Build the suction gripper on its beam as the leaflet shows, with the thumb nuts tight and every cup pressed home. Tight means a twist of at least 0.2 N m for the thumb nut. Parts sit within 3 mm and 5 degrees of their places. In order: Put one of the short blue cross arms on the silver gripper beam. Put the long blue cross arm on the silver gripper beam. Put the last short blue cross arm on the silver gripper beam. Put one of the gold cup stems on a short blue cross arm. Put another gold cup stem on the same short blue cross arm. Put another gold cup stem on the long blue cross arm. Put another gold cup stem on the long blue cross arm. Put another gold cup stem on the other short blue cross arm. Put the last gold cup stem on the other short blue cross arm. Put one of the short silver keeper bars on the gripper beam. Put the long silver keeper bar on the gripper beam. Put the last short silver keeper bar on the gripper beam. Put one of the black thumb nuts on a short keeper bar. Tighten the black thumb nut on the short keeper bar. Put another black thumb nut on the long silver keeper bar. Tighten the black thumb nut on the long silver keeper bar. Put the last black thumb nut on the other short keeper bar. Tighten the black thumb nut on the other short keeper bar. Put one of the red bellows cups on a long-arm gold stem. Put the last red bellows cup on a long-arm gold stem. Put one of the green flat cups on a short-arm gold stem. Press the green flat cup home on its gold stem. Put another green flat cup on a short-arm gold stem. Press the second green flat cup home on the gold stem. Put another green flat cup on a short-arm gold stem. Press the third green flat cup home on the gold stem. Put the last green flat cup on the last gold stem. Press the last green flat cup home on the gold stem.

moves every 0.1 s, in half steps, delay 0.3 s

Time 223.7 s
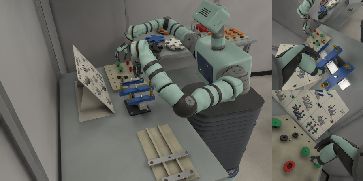C536 R470671578498600501405498468027t513520604i518560606m503559605e553627628 L502644467505600494533493406036t513485604i518437605m504436605e550635398

L538508405508502504500
L538512407508500504500
L536524413504500502500e569528460
L532534417
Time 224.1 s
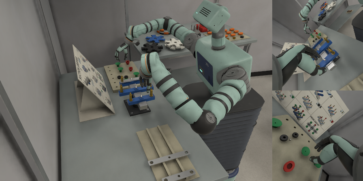C536 R470671578498600501405498468027t513520604i518560606m503559605e553627628 L508645449501600500532500405036t513485604i518437605m504436605e561640387

L530540423
L530544429500500500500
L530546431
L528546431
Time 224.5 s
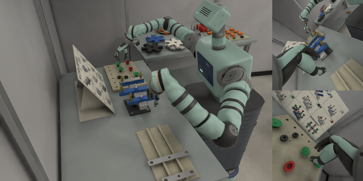C536 R470671578497600501405498468027t513520604i518560606m503559605e553627628 L516651428499600504532505405036t512485604i518437605m504436605e581646376

L526546433e544524491
L526548433e540526495
L526548433e538524497
L524548435
